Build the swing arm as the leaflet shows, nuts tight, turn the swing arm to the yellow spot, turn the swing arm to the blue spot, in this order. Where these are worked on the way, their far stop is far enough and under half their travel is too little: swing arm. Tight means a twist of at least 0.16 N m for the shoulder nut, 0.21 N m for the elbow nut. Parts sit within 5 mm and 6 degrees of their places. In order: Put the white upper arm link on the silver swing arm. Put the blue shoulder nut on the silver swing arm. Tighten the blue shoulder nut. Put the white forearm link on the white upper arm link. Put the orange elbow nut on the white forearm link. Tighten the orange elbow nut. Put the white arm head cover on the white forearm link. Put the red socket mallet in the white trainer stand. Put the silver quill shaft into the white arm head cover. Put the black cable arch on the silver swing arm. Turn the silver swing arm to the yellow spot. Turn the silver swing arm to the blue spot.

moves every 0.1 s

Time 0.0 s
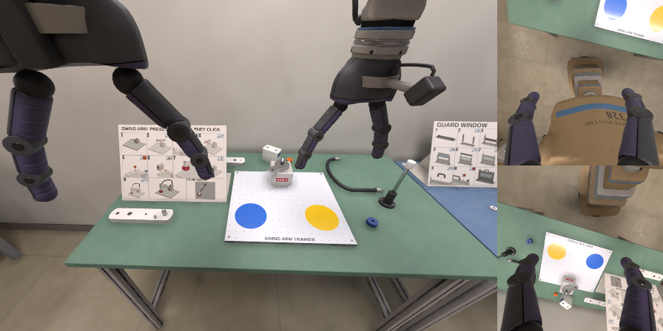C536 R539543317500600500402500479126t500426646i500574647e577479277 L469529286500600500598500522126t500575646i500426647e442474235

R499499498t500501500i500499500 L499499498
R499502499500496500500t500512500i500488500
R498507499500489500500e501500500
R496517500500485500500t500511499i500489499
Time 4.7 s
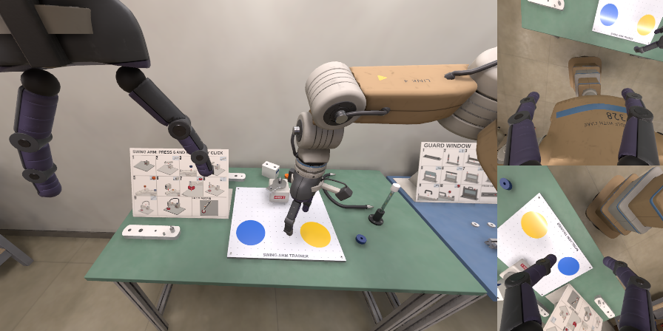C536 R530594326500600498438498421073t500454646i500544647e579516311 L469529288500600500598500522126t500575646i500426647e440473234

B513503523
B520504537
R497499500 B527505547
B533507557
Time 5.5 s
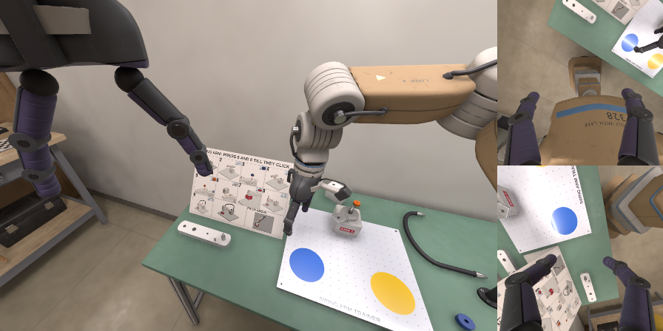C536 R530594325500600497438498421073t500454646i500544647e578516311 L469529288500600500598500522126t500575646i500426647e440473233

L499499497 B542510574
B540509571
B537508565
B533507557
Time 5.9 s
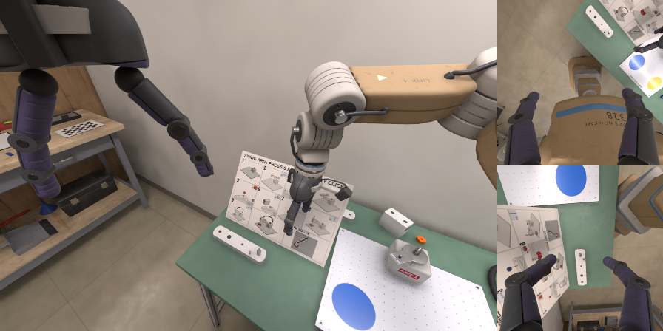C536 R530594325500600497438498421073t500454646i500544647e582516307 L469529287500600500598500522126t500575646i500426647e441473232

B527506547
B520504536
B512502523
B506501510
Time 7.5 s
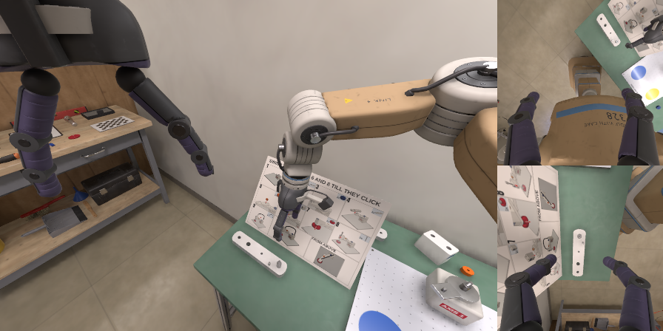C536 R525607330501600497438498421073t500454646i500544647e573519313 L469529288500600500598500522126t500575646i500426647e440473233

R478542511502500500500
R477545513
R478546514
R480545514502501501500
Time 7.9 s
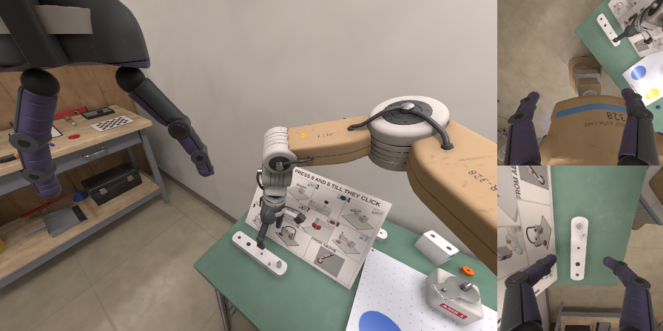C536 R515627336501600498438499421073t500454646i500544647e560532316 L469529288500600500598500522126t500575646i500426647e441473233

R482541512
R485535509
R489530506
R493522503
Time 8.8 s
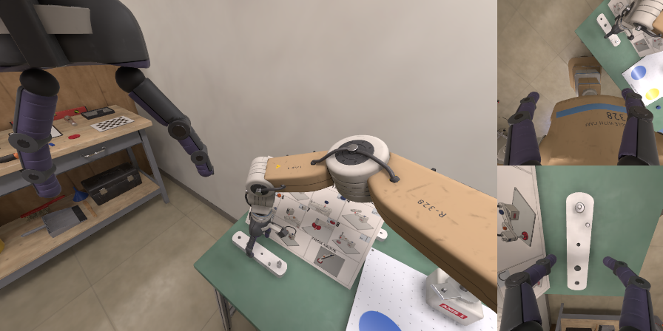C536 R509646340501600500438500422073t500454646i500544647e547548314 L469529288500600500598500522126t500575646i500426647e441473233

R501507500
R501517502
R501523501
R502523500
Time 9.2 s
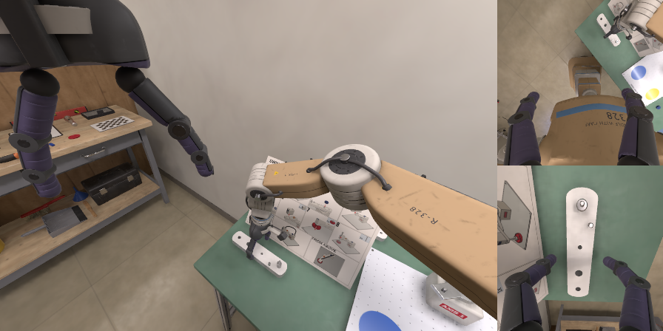C536 R509652341501600499438500422073t500454646i500544647e545553313 L469529288500600500598500522126t500575646i500426647e441473233

R501520498
R500515497
R500510498
R501506499
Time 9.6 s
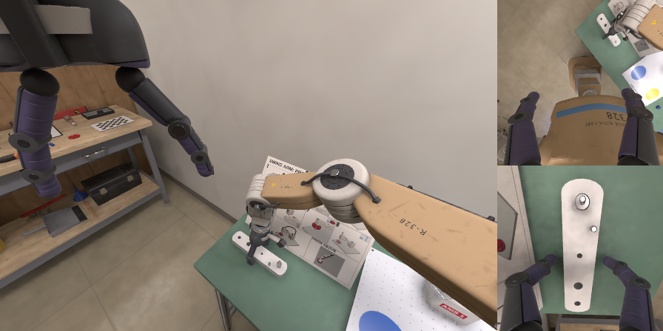C536 R509659341501600500438500422073t500454646i500544647e543559311 L469529288500600500598500522126t500575646i500426647e441473233

R501503498
hold
hold
hold
R500497499t500505500i500495500
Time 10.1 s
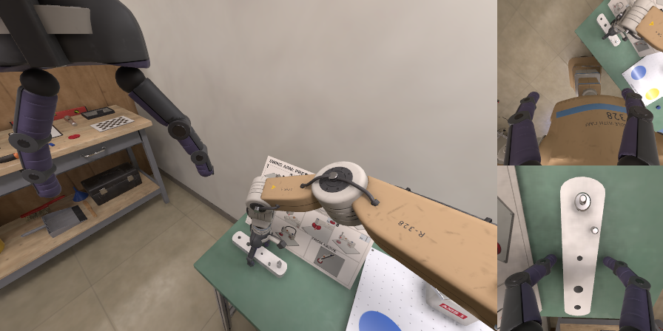C536 R510661341501600500438500422073t500454646i500544647e543560311 L469529288500600500598500522126t500575646i500426647e441473233

hold
R500497498i500495500
Rt500505500i500495500
R501498499t500505500i500495500
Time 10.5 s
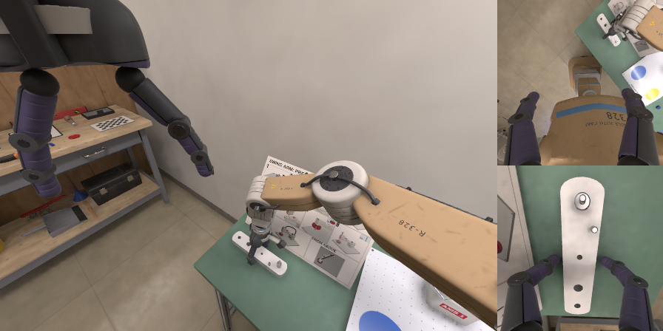C536 R510661341500600500438500422063t500460646i500539647e543559311 L469529288500600500598500522126t500575646i500426647e441473233

R501499499t500505500i500495500
Rt500505500i500495500
R500499499t500505500i500495500
Rt500505500i500495500
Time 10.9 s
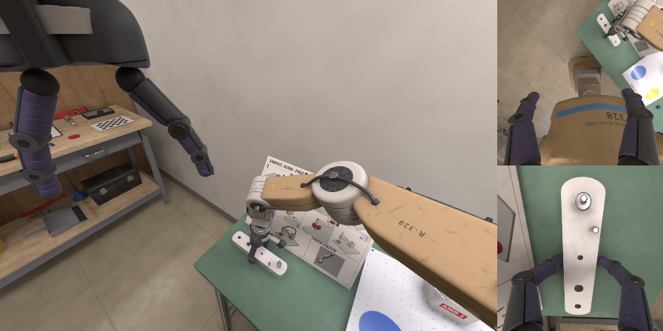C536 R510661341500600500438500422052t500465646i500534647e543559311 L469529288500600500598500522126t500575646i500426647e441473233

Rt500505500i500495500
R501499498t500501500i500499500
Rt500509498i500487497
R500497498t500518494i500474492
R500491498t500526491i500464486
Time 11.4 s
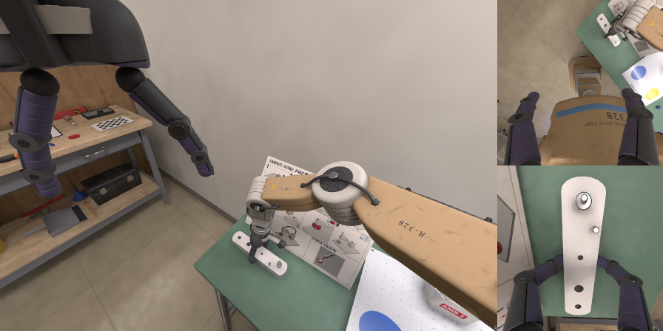C536 R510661341501600500438500422045t500469646i500531646e543559311 L469529288500600500598500522126t500575646i500426647e441473233

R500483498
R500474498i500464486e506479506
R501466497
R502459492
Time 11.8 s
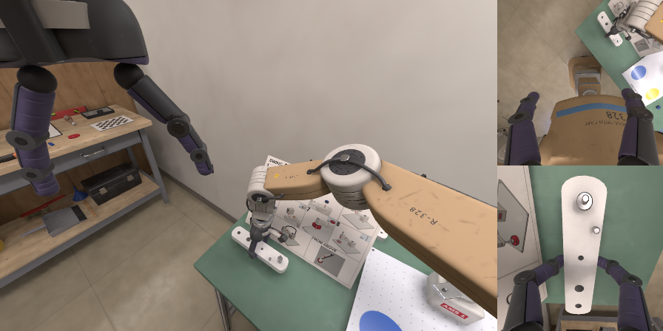C536 R510653341500600500438501422043t500470646i500530646e547550314 L469529287500600500598500522126t500575646i500426647e441473233

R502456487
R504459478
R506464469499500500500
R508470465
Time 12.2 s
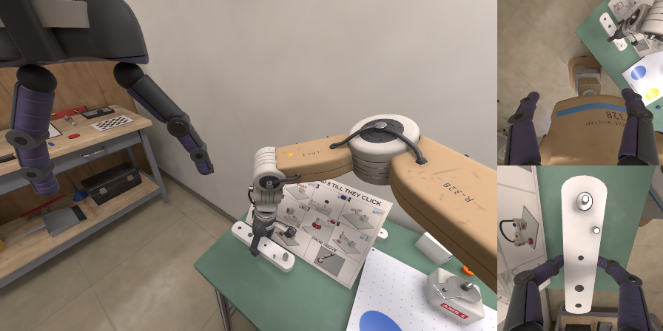C536 R511634332500600501438501422043t500470646i500530646e556538316 L469529287500600500598500522126t500575646i500426647e441473233

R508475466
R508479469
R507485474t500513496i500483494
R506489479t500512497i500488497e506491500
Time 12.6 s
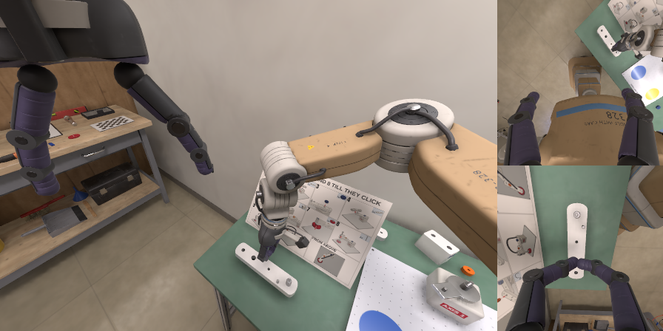C536 R514626321500600501438501422000t500490639i500502637e562533316 L469529288500600500598500522126t500575646i500426647e441473233

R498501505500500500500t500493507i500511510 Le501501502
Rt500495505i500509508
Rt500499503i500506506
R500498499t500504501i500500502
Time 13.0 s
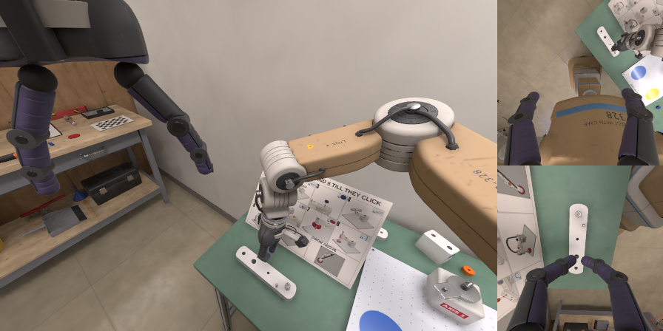C536 R514626321500600501438500422006t500486646i500509645e562533316 L469529288500600500598500522126t500575646i500426647e441473233

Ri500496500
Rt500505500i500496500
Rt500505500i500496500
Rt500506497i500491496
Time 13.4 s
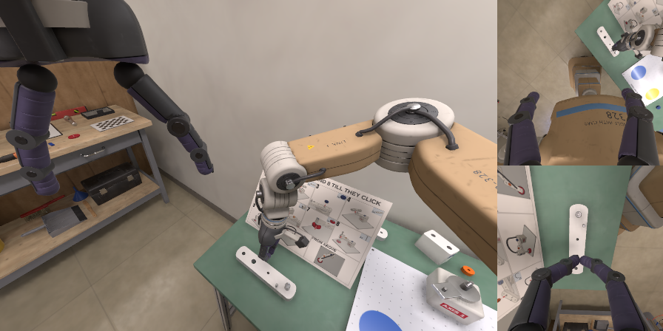C536 R514626321500600501438500422000t500492646i500507646e562533316 L469529288500600500598500522126t500575646i500426647e441473233

Rt500515492i500478488
Rt500523487i500467479
Rt500522487i500468479
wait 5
R499505500t500516491i500474484
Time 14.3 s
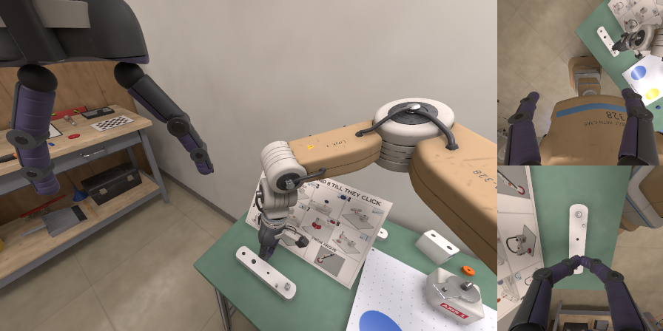C536 R514626321500600501438500422000t500495645i500505646e562533316 L469529288500600500598500522126t500575646i500426647e441473233

R498513501t500495499i500499496
R498522504500501500500t500469502i500529502
R498527505t500463501i500540501
R498526505501501500500t500467501
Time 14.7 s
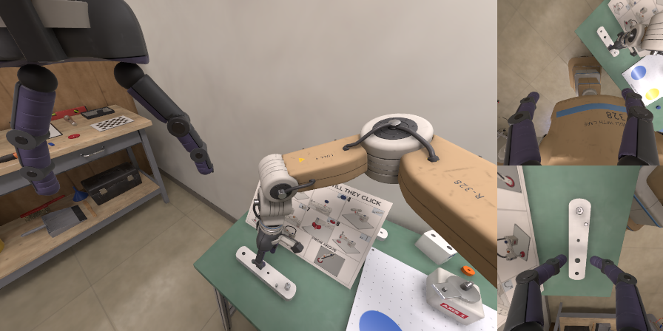C536 R514637323500600500437500422049t500465647i500531647e559539317 L469529288500600500598500522126t500575646i500426647e441473233

R500524505
R501518502
R501513500
R500507499i500502500
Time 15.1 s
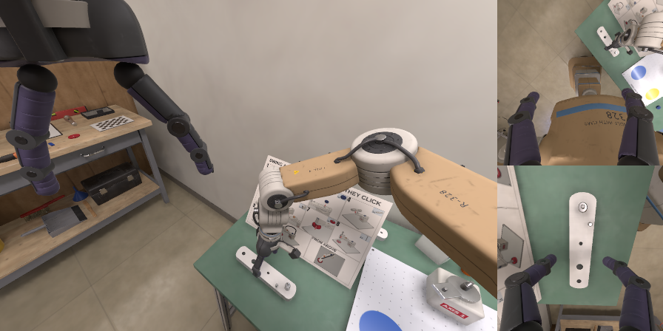C536 R514644325500600501437501423073t500454646i500544646e558546316 L469529288500600500598500522126t500575646i500426647e441473233

hold
hold
hold
R500507499
R501517499
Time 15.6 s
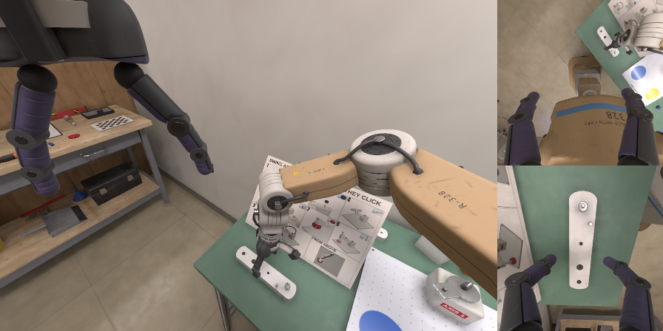C536 R514646325500600501437501423074t500454646i500545646e558547316 L469529288500600500598500522126t500575646i500426647e441473233

R500522499
R500522499
R499519499
R499515499
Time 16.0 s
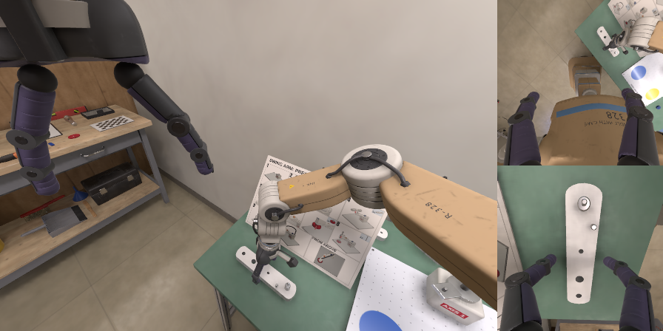C536 R514656325500600501437501423074t500454646i500545646e556554315 L469529288500600500598500522126t500575646i500426647e441473233

R500511498
R500507499
R500503499
hold
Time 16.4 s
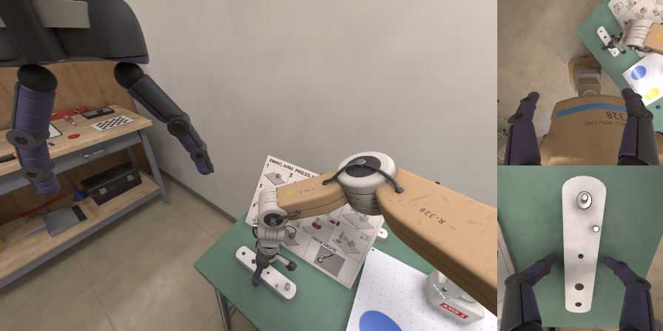C536 R514660325500600501437501423074t500454646i500545646e555557315 L469529288500600500598500522126t500575646i500426647e441473233

hold
R500499498t500505500i500495500
R501500498
Ri500495500
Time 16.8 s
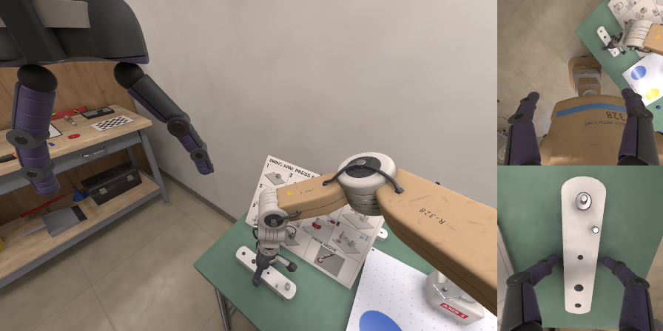C536 R514660324500600501437501423066t500458646i500541646e555557315 L469529288500600500598500522126t500575646i500426647e441473233

Rt500505500i500495500
Rt500505500i500495500
Rt500505500i500495500
R500499499t500505500i500495500
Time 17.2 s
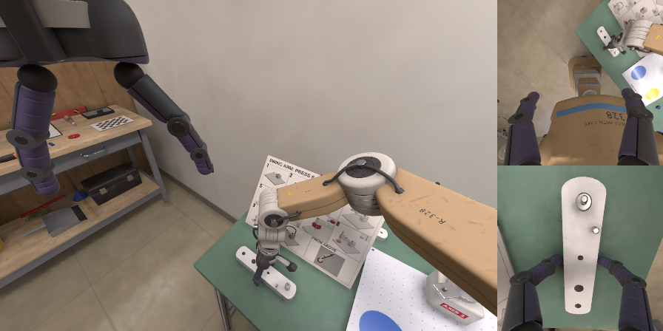C536 R514660324500600501437501423057t500463646i500537646e555557315 L469529288500600500598500522126t500575646i500426647e441473233

Rt500505500i500495500
Rt500505500i500495500
Rt500505500i500495500
Rt500506500i500495500
Rt500505499i500492499
R500497499t500514496i500479494
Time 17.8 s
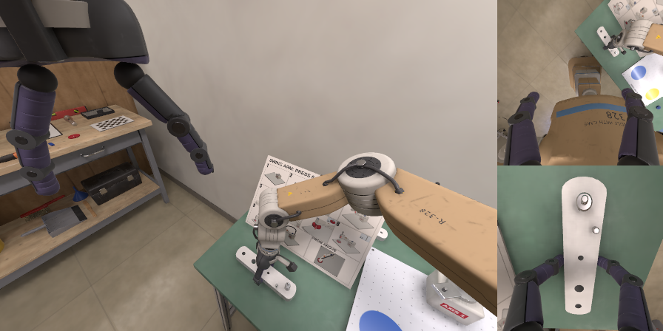C536 R514660324500600501437501423046t500469647i500532647e555557315 L469529288500600500598500522126t500575646i500426647e441473233

R500491498t500523492i500467488
R500483498t500525491i500464486
R500472498t500525491i500463486
R500464495e505475504
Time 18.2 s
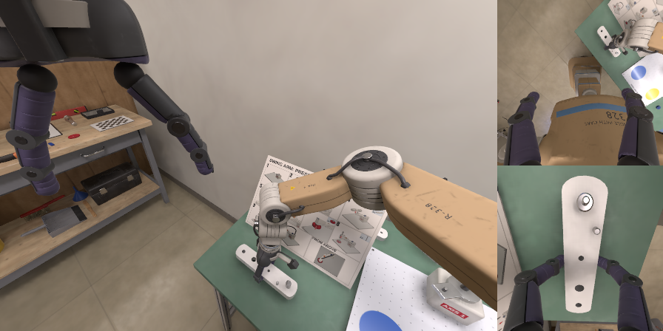C536 R514654324500600501437501423043t500471646i500531646e557553316 L469529288500600500598500522126t500575646i500426647e441473233

R502459485
R504458475
R504464473
R503470477
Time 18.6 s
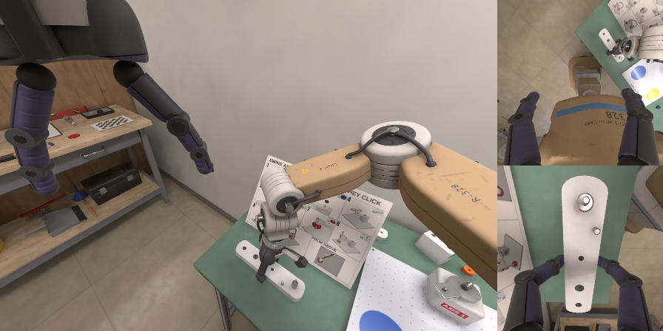C536 R515637316500600502437501423043t500471646i500531646e561542317 L469528288500600500598500522126t500575646i500426647e441473233

R501476484
R499481491
R499488495
hold
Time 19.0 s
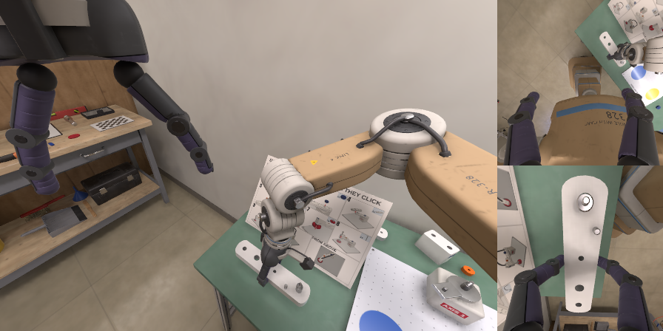C536 R515630312500600501437501423043t500471646i500531646e562537317 L469529288500600500598500522126t500575646i500426647e441473233

hold
hold
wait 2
B500497494
B499492483
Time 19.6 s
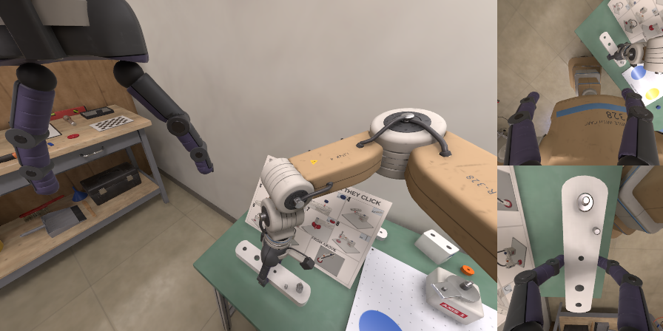C536 R516630312500600501437501423043t500471646i500531646e563537317 L469529288500600500598500522126t500575646i500426647e442473233

B498486471
B496480459
B495475449
B495471440
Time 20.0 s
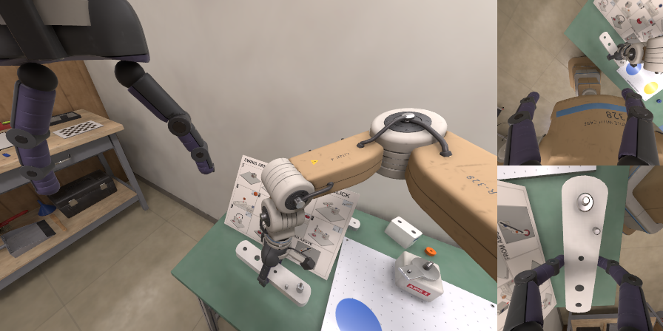C536 R516630311500600501437501423043t500471646i500531646e567537315 L470529288500600500598500521126t500575646i500426647e444473234

B494468433
B493465427
B493463424
B493462422
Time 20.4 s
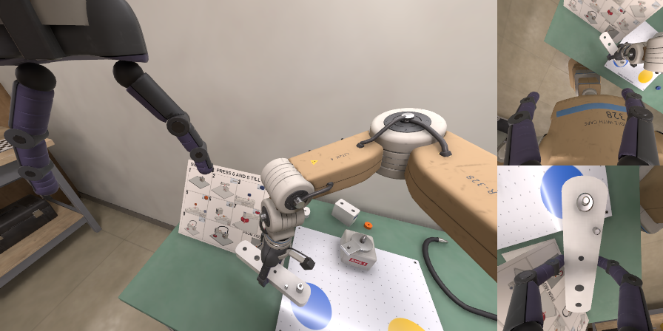C536 R516630311500600501437501423043t500471646i500531646e563537316 L469529287500600500598500522126t500575646i500426647e442473232

B492463423
B492464424
B494467431
B495470438
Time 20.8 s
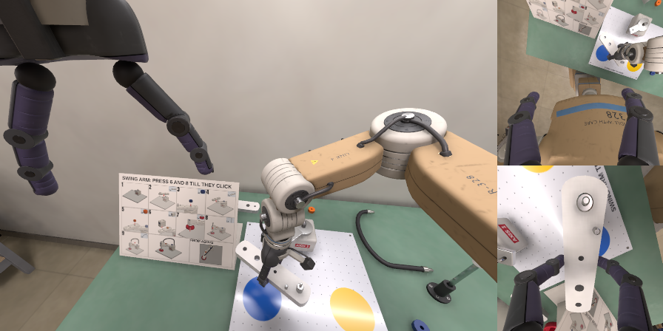C536 R515630311500600501437501423043t500471646i500531646e565537315 L469528287499600500598501522126t500575646i500426647e443473234

B495473445
B496478455
B497484466
B498490478
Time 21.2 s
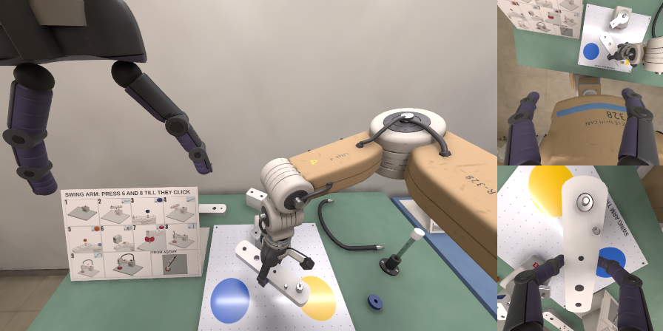C536 R515630311500600501437501423043t500471646i500531646e563537316 L469528287499600500598501522126t500575646i500426647e441473233

R498498499 B499495491
hold
hold
hold
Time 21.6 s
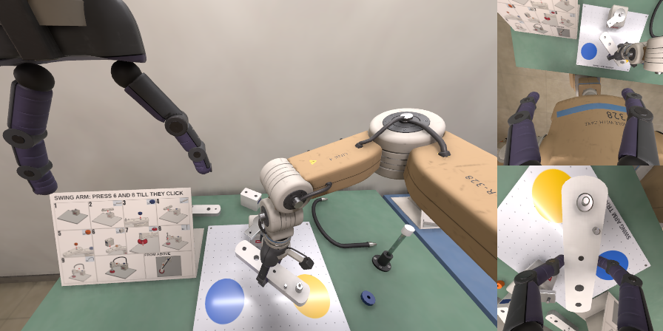C536 R515630312500600501437501423043t500471646i500531646e562537317 L469529288500600500598500522126t500575646i500426647e441473233

hold
R498493504500505500500e497493499
R495488511500512500500e495486498 L499499498
R491485517501522500500
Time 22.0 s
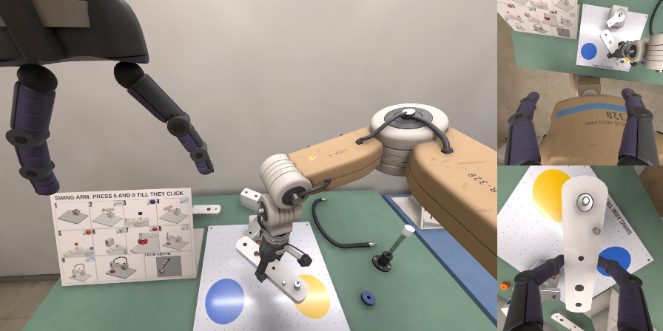C536 R515628314500600501430501428043t500471646i500531646e561534316 L469529288500600500598500522126t500575646i500426647e441473233

R489483520501530500500e491486497
R489482524501538500500e488485496
R488482528501545500500
R488484530502548500500e482493496
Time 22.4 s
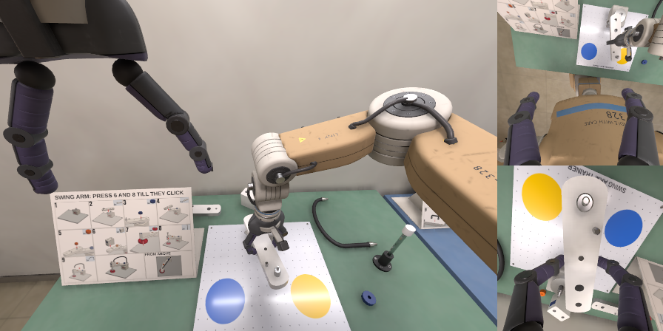C536 R510621325501600502403502475043t500471646i500531646e557529315 L469528288500600500598500522126t500575646i500426647e442473233

R487487531502548500500
R487489533502546500500e475499494
R488492532501543501500e472501493
R489494531502537501500
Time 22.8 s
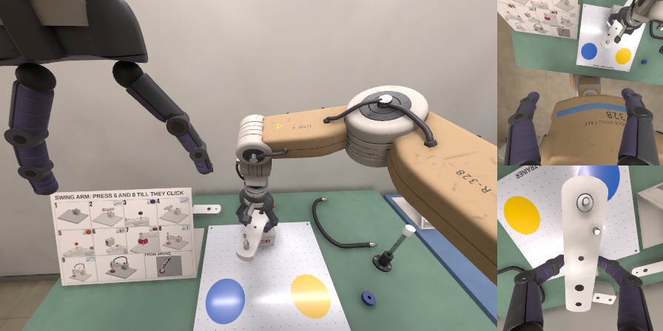C536 R505618337503600502407502536043t500471646i500531646e546528312 L469529288500600500598500522126t500575646i500426647e441473233

R492499526502529500500
R496506517502519500500
R499511508501509500500
R501512502501503500500
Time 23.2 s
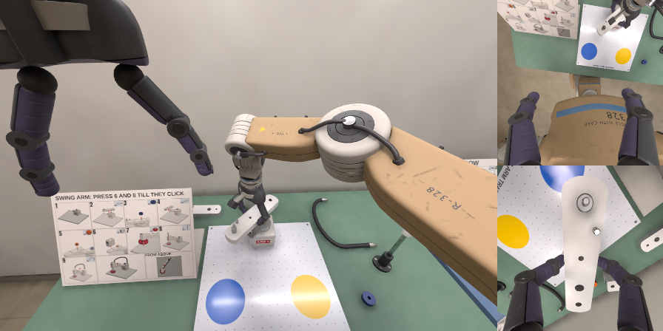C536 R502620347503600501427501568043t500471646i500531646e537535310 L469529287500600500598500521126t500575646i500426647e441473233

R501510500
R501507498
R500505498
hold
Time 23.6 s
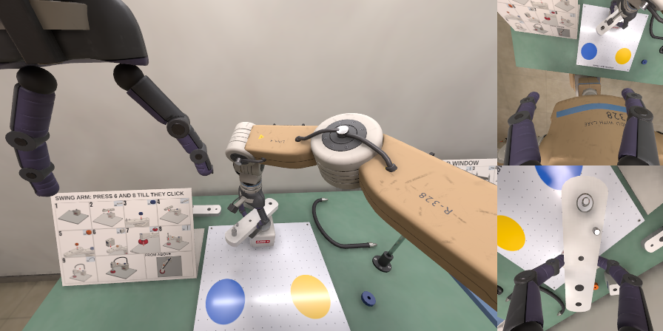C536 R502625348503600502428501569043t500471646i500531646e537537310 L469529287500600500598500521126t500575646i500426647e441473233

hold
R501498498
hold
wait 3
R502498498
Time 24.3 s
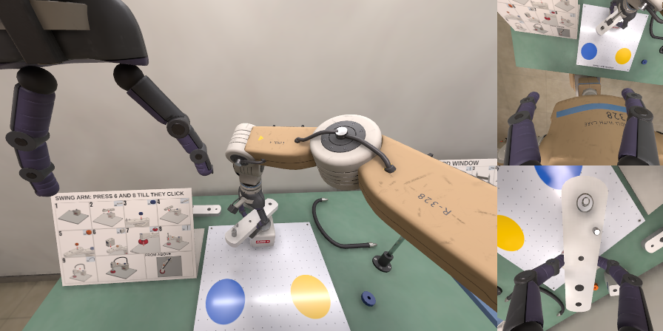C536 R502625348503600502428501569043t500471646i500531646e537538310 L469529287500600500598500522126t500575646i500426647e441473233

R503498497
hold
hold
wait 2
R501499498
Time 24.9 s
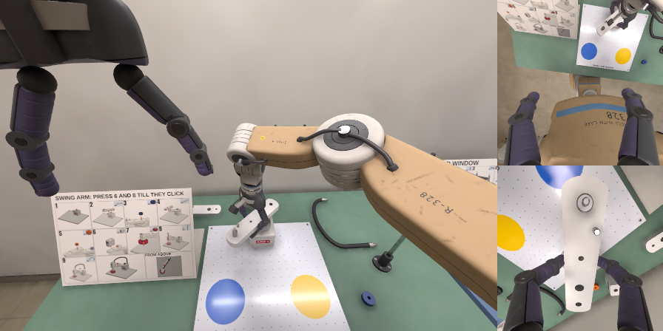C536 R503625348503600502428501569043t500471646i500531646e538538311 L469529288500600500598500522126t500575646i500426647e441473233

R501501498501500499500
R501502498
R501503498
R501504498
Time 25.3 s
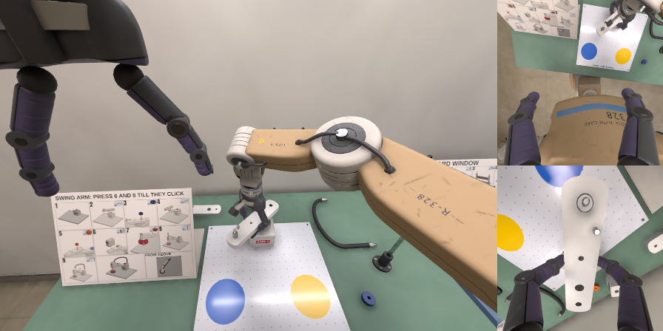C536 R503627348504600503428501569043t500471646i500531646e537539311 L469529287500600500598500522126t500575646i500426647e441473233

R501503498
R501503499
R501503499
R500502498
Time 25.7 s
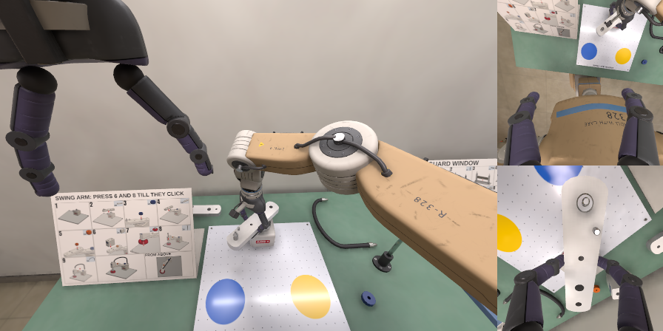C536 R503629348504600503428501569043t500471646i500531646e537540310 L469529287500600500598500522126t500575646i500426647e441473233

R500501499
hold
R501498498
hold
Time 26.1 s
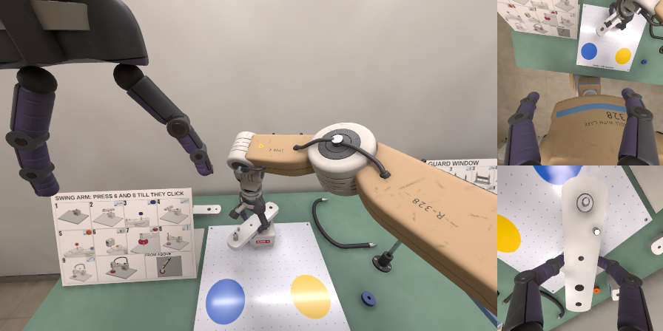C536 R503630348504600503428501569043t500471646i500531646e537541310 L469529287500600500598500522126t500575646i500426647e441473233

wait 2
R500499497
R500500496501500501500
R500500497
R501500498t500524492i500463485
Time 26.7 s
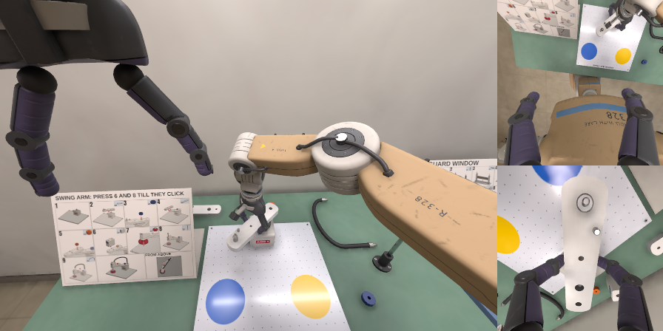C536 R503631348503600504428499569043t500471646i500531646e538541311 L469529288500600500598500522126t500575646i500426647e441473233

R501501497
R500501497
R500501498
R500501498
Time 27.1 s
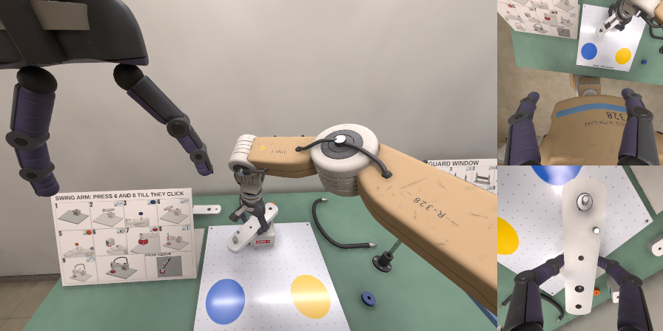C536 R503632347503600504427500569043t500471646i500531646e538542311 L469529287500600500598500522126t500575646i500426647e441473233

R501501498
hold
hold
R501498498
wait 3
R501498499
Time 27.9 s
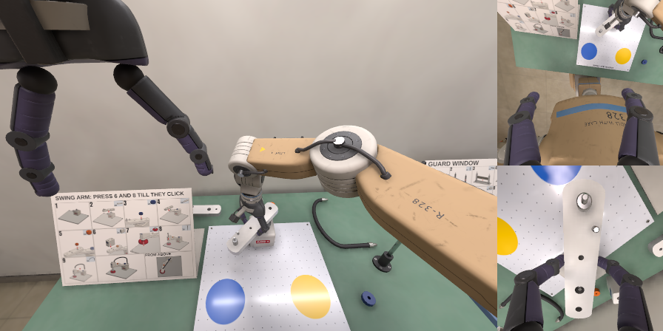C536 R503633347503600504427499569043t500471646i500531646e538542311 L469529287500600500598500522126t500575646i500426647e441473233

hold
hold
hold
R500498499
